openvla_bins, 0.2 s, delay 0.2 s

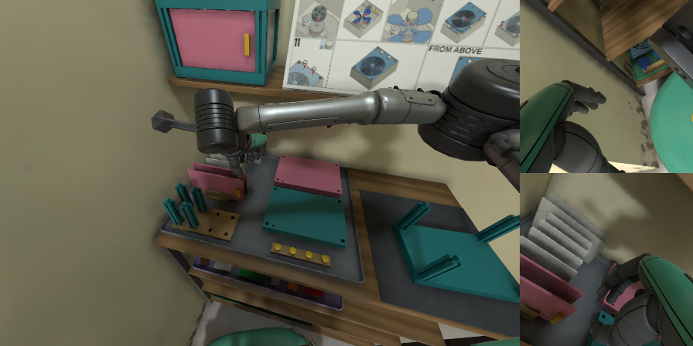R -43 -18 441, 0 64 77, 25 -74 62, 29, tips 15 25 124, 23 68 125, 6 68 125, -10 40 66, -22 39 60. L -260 654 487, -8 69 72, 1 72 -69, 96, tips 15 12 123, 21 -106 124, 4 -106 125, -13 -107 122, -28 -104 102. Base. Head -6 36. Camera 1281, 2 -72 -70

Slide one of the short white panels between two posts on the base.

115 114 153 129 128 128 32 128 129 128 128 125 128 128 125 128 128 128 128 128 128 128 128 128 128 128 128 128 255 128 128 128 128 128 128 128 128 128 128 128 128 128 128 128 128 128 128 128 128
